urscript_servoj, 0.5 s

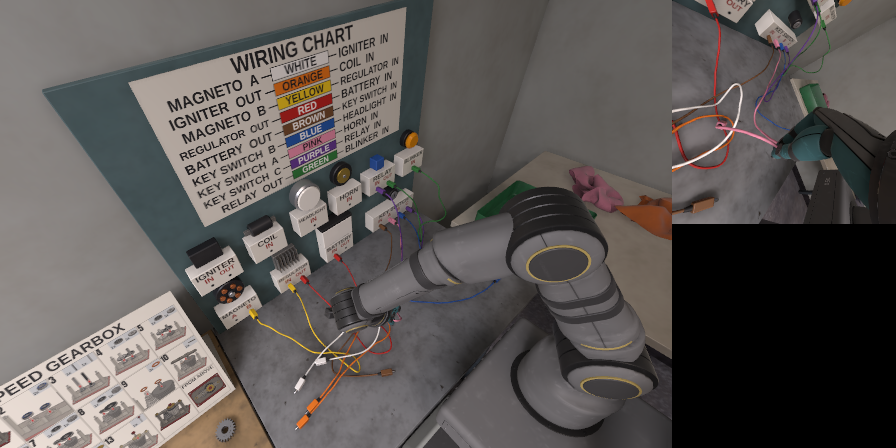R joints -34 26 6 113 -36 73 127, 359 121 143, -21 -10 -97, 32 -95 3, 0, tips 12 37 105, 14 43 106, 5 38 53. Torso joints 595. Base. Camera 125 401 800, 60 -40 -69, -62 -78 -8
servoj([-0.5905, 0.4586, 0.0981, 1.9655, -0.6204, 1.2714, 2.2146])
rq_move(255)
set_thumb([0.012, 0.037, 0.105])
set_index([0.014, 0.043, 0.106])
set_middle([0.005, 0.038, 0.053])
set_torso([0.595])
set_base([0.000, 0.000, 0.0000])

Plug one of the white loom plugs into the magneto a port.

servoj([-0.5727, 0.4792, 0.0884, 1.6892, -0.5962, 1.4759, 2.0535])
set_thumb([0.017, 0.069, 0.089])
set_index([0.021, 0.012, 0.087])
